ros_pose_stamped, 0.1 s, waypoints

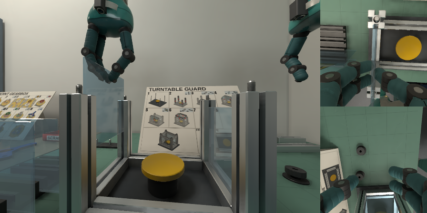R 420 -273 240, 0 -1 -100, -100 0 0, 43, tips 0 -30 145, 12 30 146, -12 30 147. L 399 134 236, -1 4 -100, -1 -100 -4, 0, tips 0 8 145, 12 -8 146, -12 -7 146. Base. Head 6 0. Camera 190 9 171, 100 10 0, 10 -100 0
right_pose: {position: {x: 0.4202, y: -0.2733, z: 0.2403}, orientation: {x: 0.707, y: -0.707, z: 0.001, w: 0.004}}
right_gripper: {position: 0.0433}
right_thumb: {thumb_x: 0.0000, thumb_y: -0.0304, thumb_z: 0.1450}
right_index: {index_x: 0.0115, index_y: 0.0296, index_z: 0.1462}
right_middle: {middle_x: -0.0115, middle_y: 0.0303, middle_z: 0.1469}
left_pose: {position: {x: 0.3990, y: 0.1343, z: 0.2363}, orientation: {x: -1.000, y: 0.005, z: 0.006, w: 0.020}}
left_gripper: {position: 0.0000}
left_thumb: {thumb_x: 0.0000, thumb_y: 0.0080, thumb_z: 0.1451}
left_index: {index_x: 0.0115, index_y: -0.0081, index_z: 0.1462}
left_middle: {middle_x: -0.0115, middle_y: -0.0075, middle_z: 0.1462}
base: {forward: 0.0000, left: 0.0000, turn_left: 0.000}
head: {pan: 0.097, tilt: 0.002}

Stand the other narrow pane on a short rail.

right_pose: {position: {x: 0.4203, y: -0.2726, z: 0.2405}, orientation: {x: 0.713, y: -0.702, z: 0.001, w: 0.004}}
right_gripper: {position: 0.0438}
right_thumb: {thumb_x: 0.0000, thumb_y: -0.0305, thumb_z: 0.1450}
right_index: {index_x: 0.0115, index_y: 0.0297, index_z: 0.1461}
right_middle: {middle_x: -0.0115, middle_y: 0.0304, middle_z: 0.1468}
left_pose: {position: {x: 0.3991, y: 0.1343, z: 0.2286}, orientation: {x: -1.000, y: 0.005, z: 0.005, w: 0.021}}
left_gripper: {position: 0.0004}
left_thumb: {thumb_x: 0.0000, thumb_y: -0.0157, thumb_z: 0.1316}
left_index: {index_x: 0.0115, index_y: 0.0106, index_z: 0.1365}
left_middle: {middle_x: -0.0115, middle_y: 0.0153, middle_z: 0.1342}
base: {forward: 0.0000, left: 0.0000, turn_left: -0.001}
head: {pan: 0.085, tilt: 0.005}
